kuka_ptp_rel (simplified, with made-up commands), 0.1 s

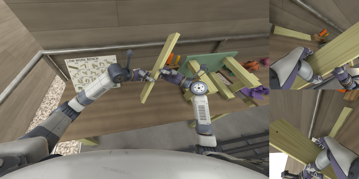R joints 8 20 4 116 83 -54 76, 535 -138 369, 12 94 31, 90 3 -44, 82, tips 15 0 125, 21 97 125, 4 97 125, -13 98 122, -28 93 108. L joints 45 22 -50 112 47 -62 108, 512 -102 320, -12 -93 -34, -90 -4 44, 85, tips 15 3 124, 21 -97 125, 4 -97 125, -13 -96 121, -27 -91 109. Torso joints 754. Base. Head 0 52. Camera 126 0 699, 62 0 -79, 0 -100 0

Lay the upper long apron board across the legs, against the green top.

R: GRIP(67.3)
L: GRIP(69.9)
L: SET_thumb({thumb_x 0.6, thumb_y -11.1, thumb_z 0.0})
L: SET_index({index_x 0.0, index_y 3.1, index_z 1.3})
